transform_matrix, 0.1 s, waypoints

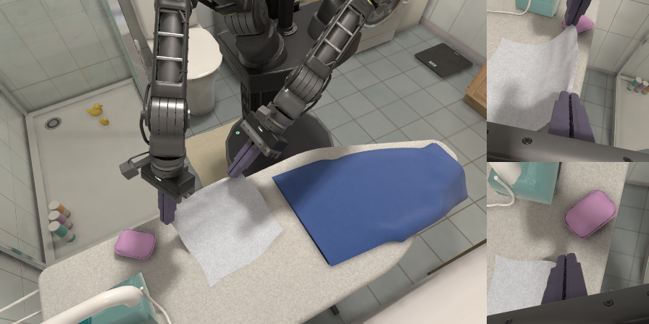R 502 -630 969, 20 -31 -93, -90 -44 -4, 1. L 464 -442 967, 9 -73 -67, -100 -9 -4, 2. Camera 855 -582 1625, -51 22 -83, 45 89 -4
right matrix: 0.398 -0.895 0.199 0.502 -0.840 -0.444 -0.313 -0.630 0.369 -0.043 -0.928 0.969; gripper: 0.001
left matrix: 0.030 -0.995 0.091 0.464 -0.673 -0.087 -0.735 -0.442 0.739 -0.039 -0.672 0.967; gripper: 0.002

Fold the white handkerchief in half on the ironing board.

right matrix: 0.400 -0.894 0.200 0.513 -0.840 -0.445 -0.310 -0.627 0.367 -0.044 -0.929 0.969; gripper: 0.000
left matrix: 0.054 -0.992 0.116 0.475 -0.672 -0.122 -0.730 -0.440 0.738 -0.038 -0.673 0.967; gripper: 0.000
